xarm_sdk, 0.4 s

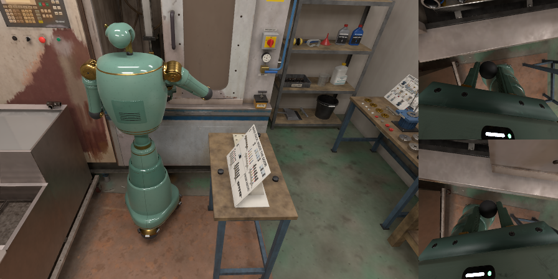R 327 -158 1040, 32 13 -94, 37 -93 0, 37. L 327 157 1040, 31 -12 -94, -37 -93 0, 37. Base. Camera -1441 -398 1991, 79 -4 -61, -3 -100 3
right.set_servo_cartesian([326.5, -158.2, 1039.9, -180.0, -20.1, 22.0])
right.set_gripper_position(285)
left.set_servo_cartesian([327.0, 157.4, 1039.8, 180.0, -19.5, -21.7])
left.set_gripper_position(284)
base.move(0.0, 0.0, 0.0)

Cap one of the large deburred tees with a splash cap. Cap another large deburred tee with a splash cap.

right.set_servo_cartesian([338.8, -126.1, 1052.6, -179.9, -20.1, 17.2])
right.set_gripper_position(209)
left.set_servo_cartesian([326.4, 157.3, 1040.6, 180.0, -19.5, -21.8])
left.set_gripper_position(1)
